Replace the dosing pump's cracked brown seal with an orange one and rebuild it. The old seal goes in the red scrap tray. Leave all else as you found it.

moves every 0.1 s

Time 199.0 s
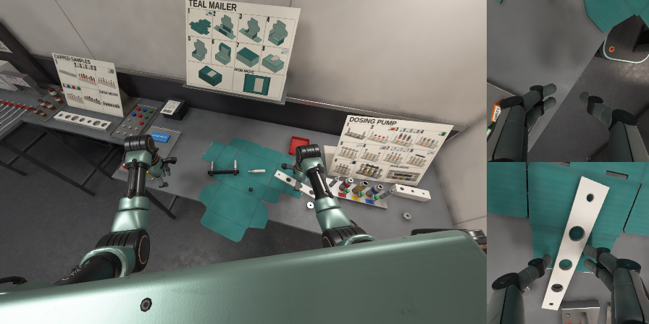C557 R561691346507600502523497597047t500467645i512531647m488532647e564625265 L414674341500600501522501402035t500527646i512475647m488474647e426620262 E493557

R500492501
R501495502
R501497504
R502499505
R502500505
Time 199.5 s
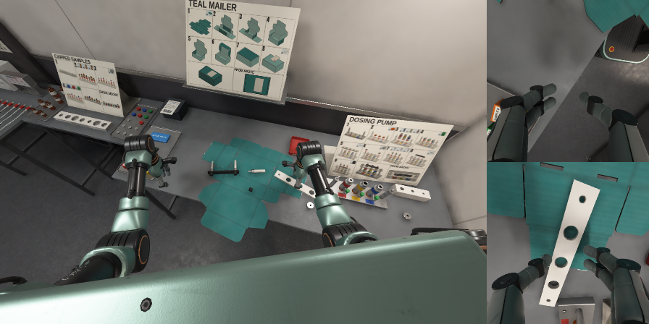C557 R561689348507600501523497597047t500467645i512531647m488532647e564624267 L414674341500600501522501402035t500527646i512475647m488474647e426620262 E493557

R501499504
R501498502
R501499501
hold
hold
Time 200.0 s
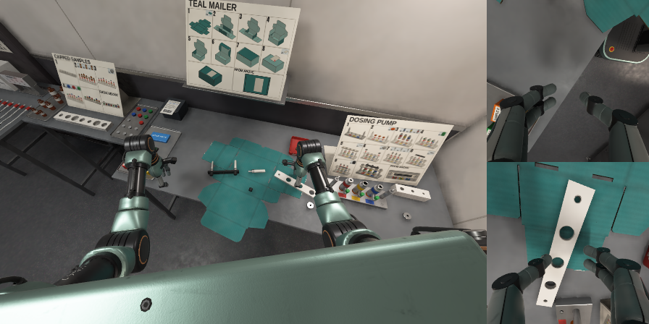C557 R562689350506600501523497597047t500467645i512531647m488532647e564624269 L414674341500600501522501402035t500527646i512475647m488474647e426620262 E493557

R500499498500501500500i500501500m500501500
R502500495501506501500t500499501i500502500
R505501491501512502500t500499501
R507500488501517503500t500499500m500501500
R508499487501520503500
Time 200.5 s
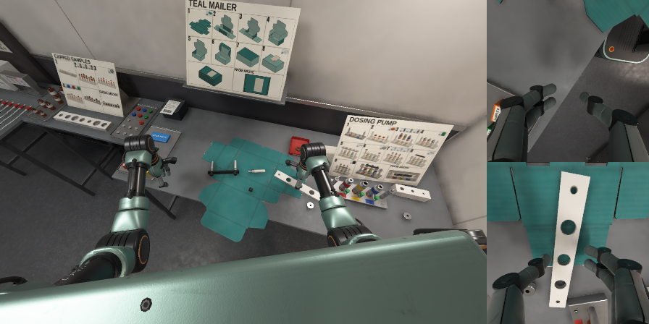C557 R563690346504600502539497592049t500466646i512533647m488532647e567624266 L414674341500600501522501402035t500527646i512475647m488474647e426620262 E493557

R507502489501517503500
R504506492501511502500
R501509496501505501500
R501509498
R500506499
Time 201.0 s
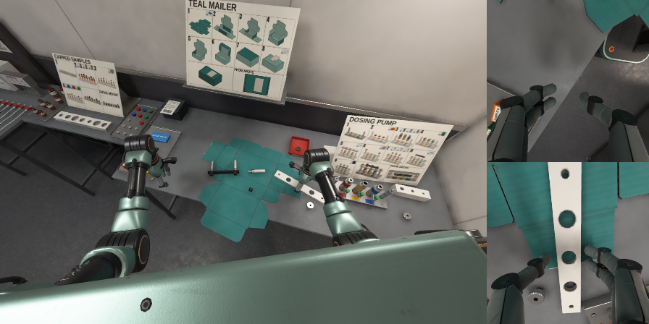C557 R565694343501600503555497583050t500466646i512533647m488533647e570625262 L414674341500600501522501402035t500527646i512475647m488474647e426620262 E493557

R500502499
R500500499
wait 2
R501500498t500505500i500494500m500495500
R503501498
Rt500505500i500494500m500495500
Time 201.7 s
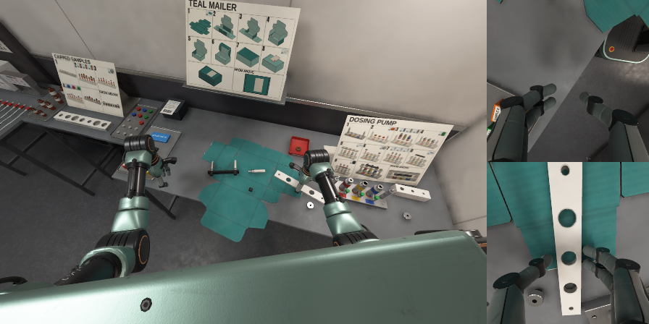C557 R566694343501600503555497583046t500468646i512531647m488531647e571625262 L414674341500600501522501402035t500527646i512475647m488474647e426620262 E493557

R501500499t500505500i500494500m500494500
Rt500505500i500494500m500494500
Rt500505500i500499500m500494500
Rt500501500i500498500m500499500
Rt500504499i500496499m500497499
Rt500508498i500493498m500494498
Rt500510497i500492498m500493498
R501499498
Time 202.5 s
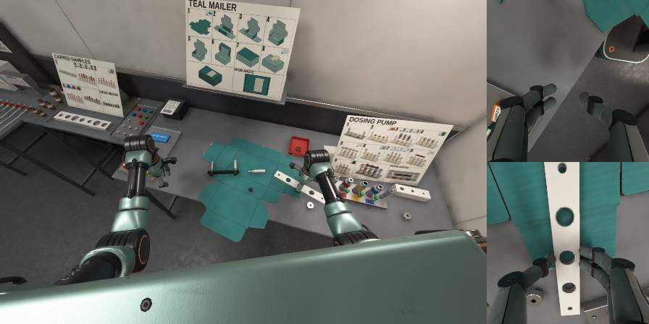C557 R566695343501600503555497583034t500473646i512524647m488524647e571625262 L414674341500600501522501402035t500527646i512475647m488474647e426620262 E493557

R505499494t500510497i500492498m500493498
R510500489
R513500487
R514499487
R512499489
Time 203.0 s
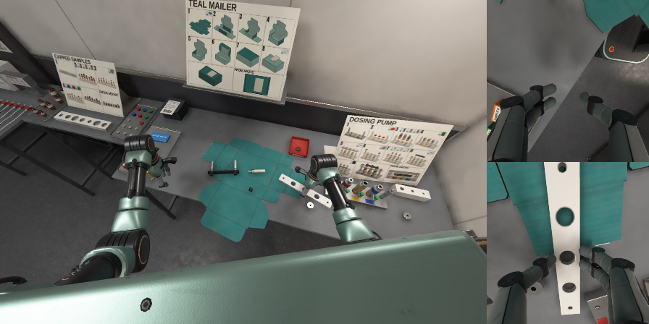C557 R571695338501600503555497583033t500474645i512524647m488524647e576625257 L414674341500600501522501402035t500527646i512475647m488474647e426620262 E493557

R509499492
R505499495
R502499497
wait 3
Rt500507498i500494498m500494498
R500499498t500502500i500498500m500498500
